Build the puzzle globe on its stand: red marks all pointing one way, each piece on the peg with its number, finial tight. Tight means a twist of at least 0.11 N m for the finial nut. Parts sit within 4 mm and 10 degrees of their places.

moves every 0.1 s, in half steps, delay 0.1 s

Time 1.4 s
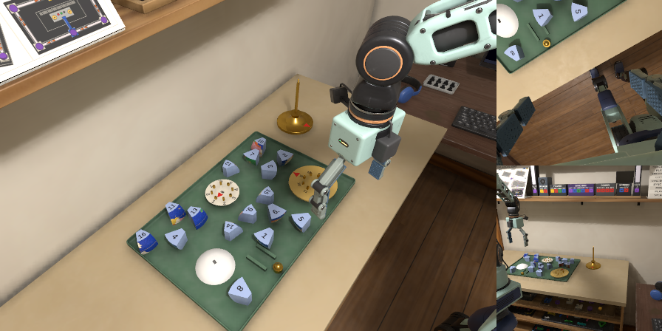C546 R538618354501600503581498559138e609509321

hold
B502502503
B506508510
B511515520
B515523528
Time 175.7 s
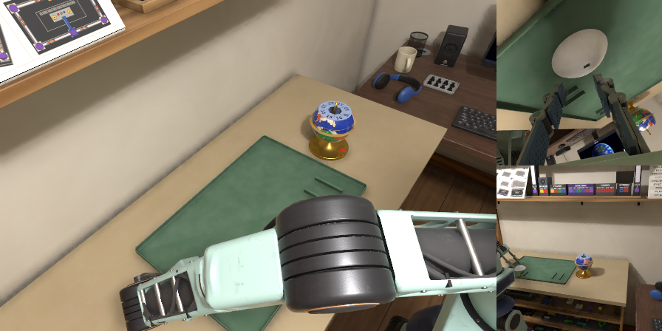C546 R479678345537574556442471576047e512565291

hold
hold
hold
R497508500
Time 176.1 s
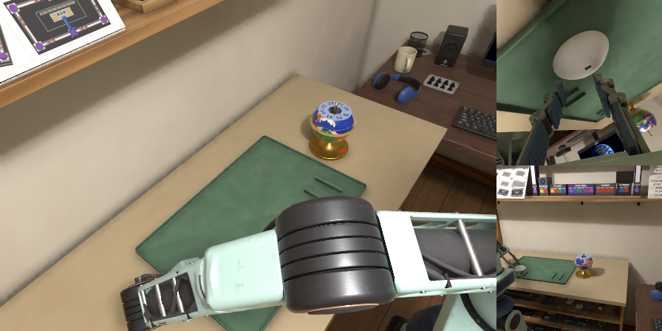C546 R479679345537574556442471576047e512565291

R497516500
R497520500
R499520499
R500516500
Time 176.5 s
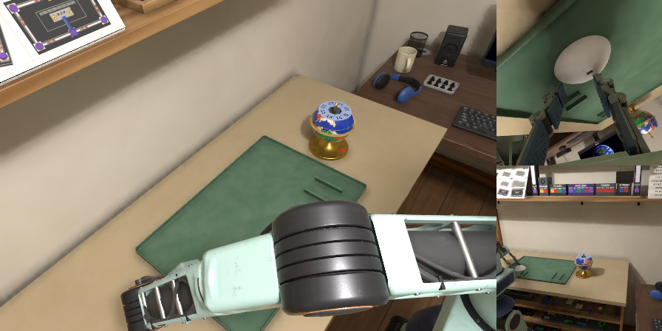C546 R478681345537574556442471576047e511567291

R500508500
hold
R500506500500498500500
hold
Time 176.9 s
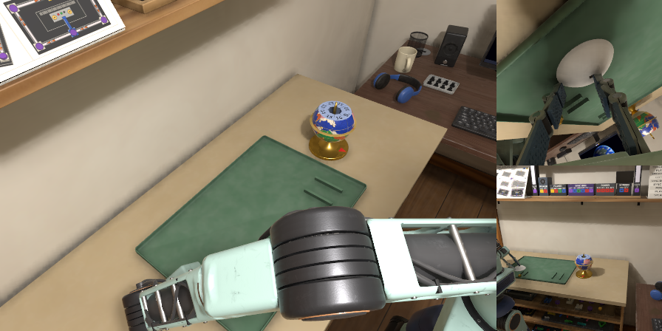C546 R478683345537574556443470576047e511569291

R499506501497498500488
R499506501497500500500
hold
hold
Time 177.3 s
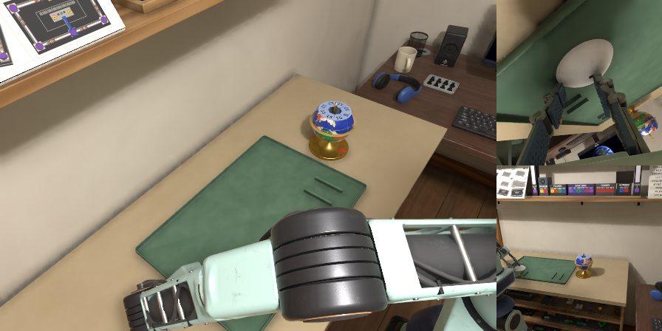C546 R478683345536574557442470576044e511568291

hold
hold
R501510499500500500496
R501512499
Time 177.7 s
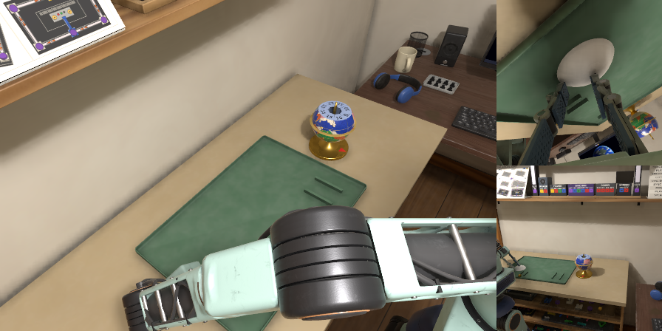C546 R478683345537574556442470576037e511568291

R503512497501500501500
R503512497504498504500
R504510496510498510500
R505510494515500514500
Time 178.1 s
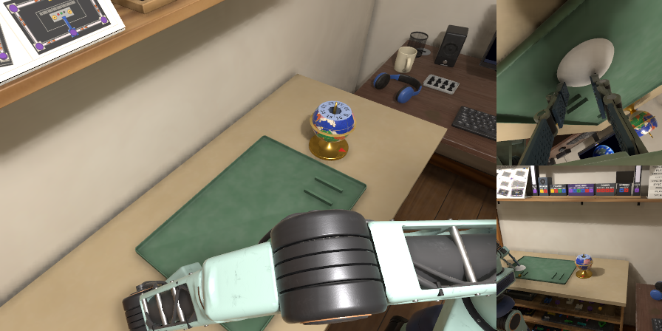C546 R478683345536573558442468575037e511569290

R507510493516500515500
R505510494517498514500
R504510498514494511500
R500512506509490508500
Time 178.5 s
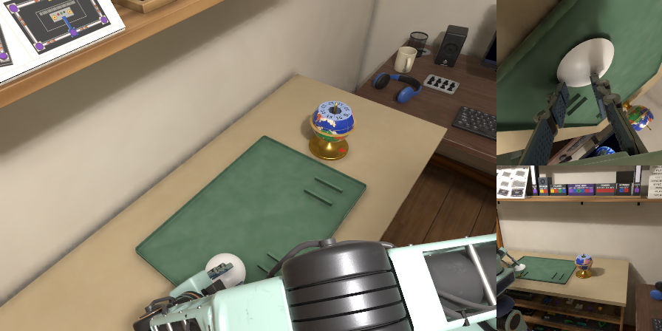C546 R479682343528568567445454570037e514568280

R495512520504482507500
R487512532502476504500
R481512537501476501500
R477514539501478501500
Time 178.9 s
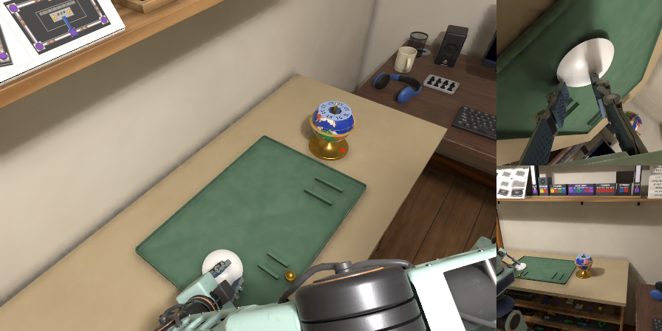C546 R478682346517567573439449561037e516567276

R473514540501484501500
R471512539500490503500
R469514539499494501500
R469514539
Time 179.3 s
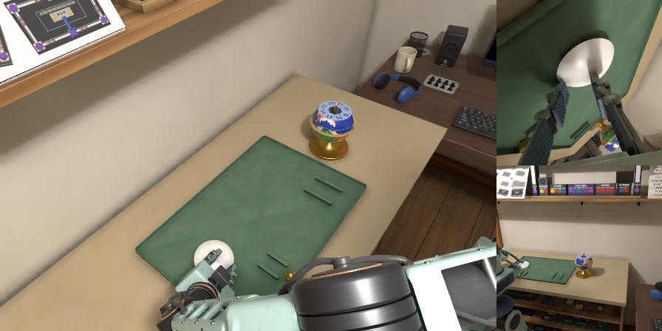C546 R473682354509566575432449553037e515568278

R467514538
R467512538
R469514536
R470514535
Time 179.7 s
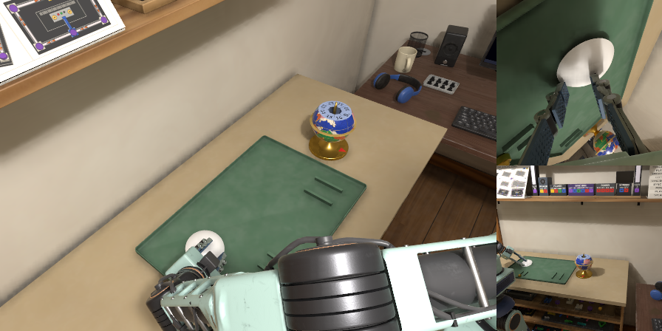C546 R467682362508566574432449553037e512570284

R470514535
R470514535
R470514535
R468514533
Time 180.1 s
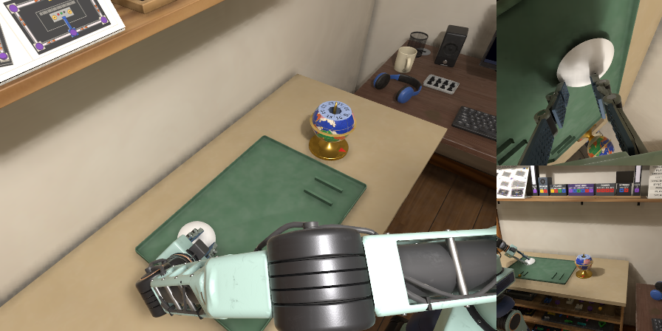C546 R461682369508566575431449552037e510574291

R467512535
R467512535
R469512536
R471512536
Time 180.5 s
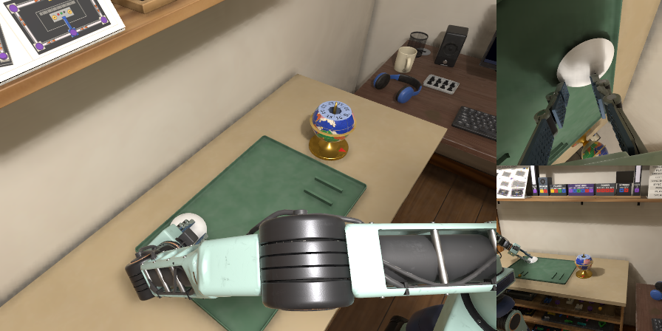C546 R454682376508566574432449552037e508578297

R471512533
R475512529
R479512522
R486512515
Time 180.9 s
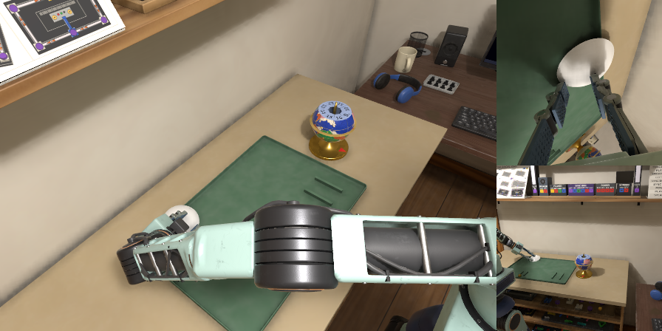C546 R449682382508566575432449552037e506582304

R492512509497500500500
R496512504494500495500
R496510504494498495500
R496508504496500496500
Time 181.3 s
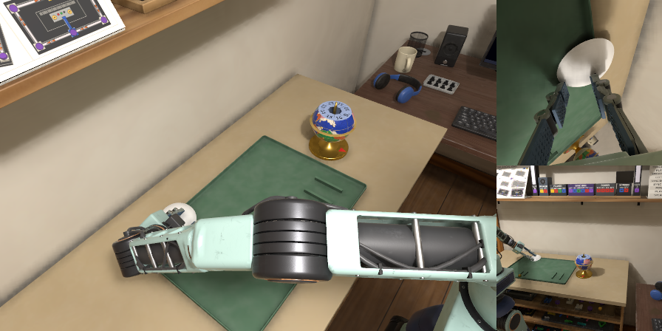C546 R447682384509567573431452553037e506584307

hold
hold
hold
R499502501500500500500
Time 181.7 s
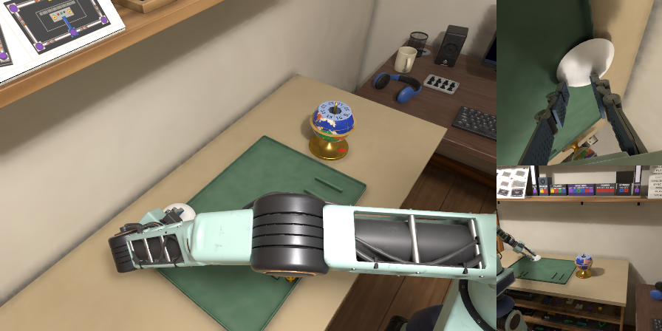C546 R446682385511569572430454554037e506585309

hold
hold
R500504500
R500500500500500500500
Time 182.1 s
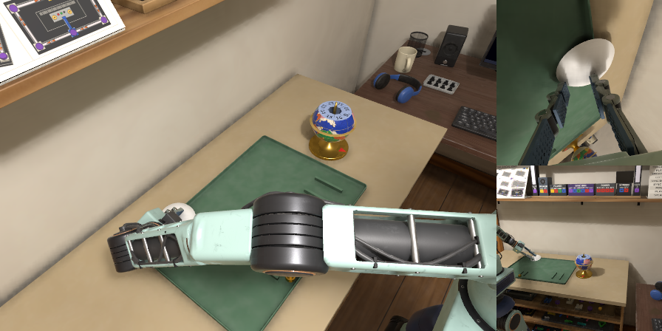C546 R446682385511569572429455554035e506585309

hold
hold
hold
hold
R500500500
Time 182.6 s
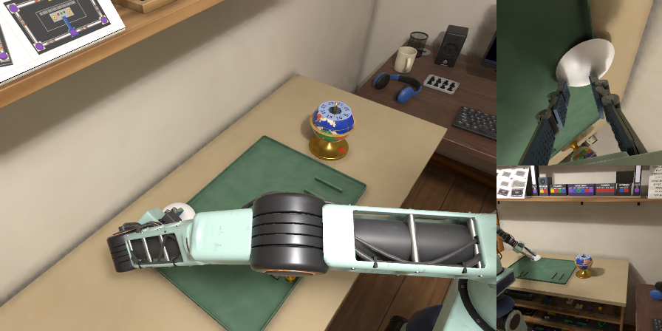C546 R446681385512569572429455554034e506585309

hold
hold
hold
R500500500500500500511
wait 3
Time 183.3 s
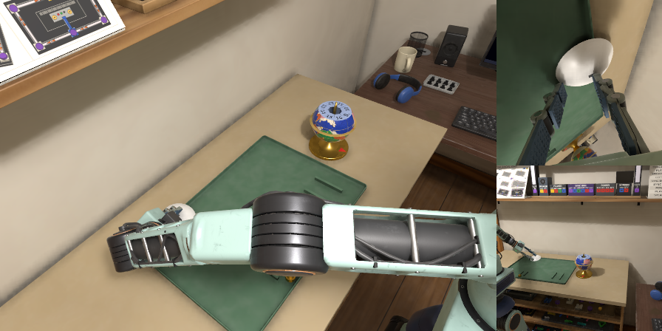C546 R446681385512569572429455554045e506585309

R500498500
R501492501500498503500
R500484503499500504500
R499476501499502504500
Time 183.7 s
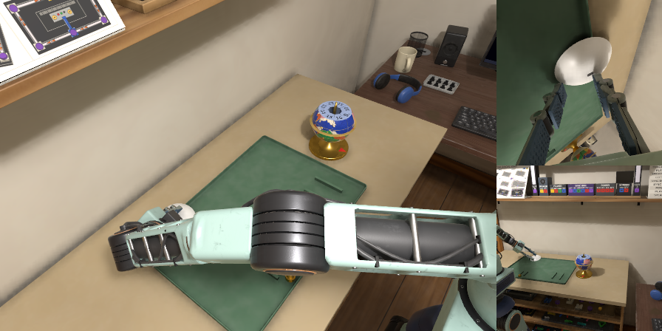C546 R446680385510569572430454554045e506583309

R499472501496506507500
R497464503492514517500
R496466507487524529500
R495480509481536540500
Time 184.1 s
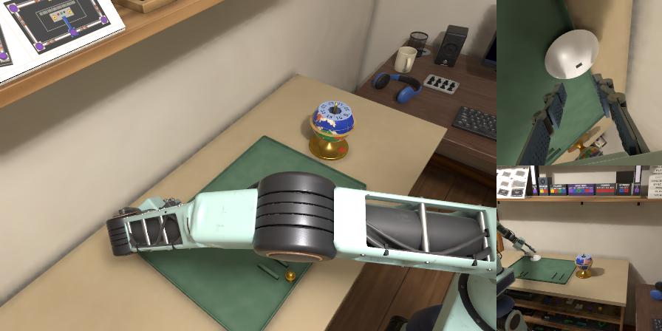C546 R446673385508573568439450561045e507577310

R495496509476542546500
R492500509473546546500
R492500509473548543540
R492500509471550539540
